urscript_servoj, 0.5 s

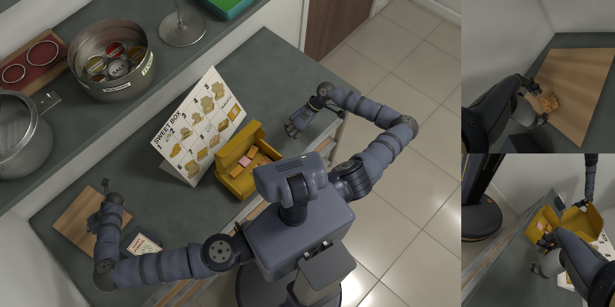R joints 37 70 -47 102 116 -72 -97, 432 -289 922, 19 16 -97, -34 94 9, 27, tips 15 26 124, 21 68 125, 4 68 125, -13 68 121, -27 70 109. L joints 93 73 -118 93 52 -77 113, 485 565 898, 0 0 -100, -14 -99 0, 46, tips 15 -16 124, 24 -77 125, 7 -77 125, -10 -40 66, -22 -39 59. Torso joints 724. Base. Camera -224 241 2392, 43 -15 -89, -48 -87 -9
servoj([0.6538, 1.2261, -0.8189, 1.7760, 2.0223, -1.2578, -1.6913]) # right
rq_move(183) # right
set_thumb([0.015, 0.026, 0.124]) # right
set_index([0.021, 0.068, 0.125]) # right
set_middle([0.004, 0.068, 0.125]) # right
set_ring([-0.013, 0.068, 0.121]) # right
set_little([-0.027, 0.070, 0.109]) # right
servoj([1.6298, 1.2824, -2.0563, 1.6171, 0.9124, -1.3365, 1.9789]) # left
rq_move(133) # left
set_thumb([0.015, -0.016, 0.124]) # left
set_index([0.024, -0.077, 0.125]) # left
set_middle([0.007, -0.077, 0.125]) # left
set_ring([-0.010, -0.040, 0.066]) # left
set_little([-0.022, -0.039, 0.059]) # left
set_torso([0.724])
set_base([0.000, 0.000, 0.0000])

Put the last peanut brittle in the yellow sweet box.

servoj([0.6518, 1.2231, -0.8205, 1.7724, 2.0203, -1.2561, -1.6945]) # right
set_thumb([0.015, 0.025, 0.124]) # right
servoj([1.5899, 1.2480, -2.0769, 1.5524, 0.9212, -1.2883, 2.0110]) # left
rq_move(89) # left
set_thumb([0.015, -0.008, 0.124]) # left
set_index([0.024, -0.086, 0.125]) # left
set_middle([0.007, -0.085, 0.125]) # left
set_little([-0.021, -0.039, 0.060]) # left
set_torso([0.726])
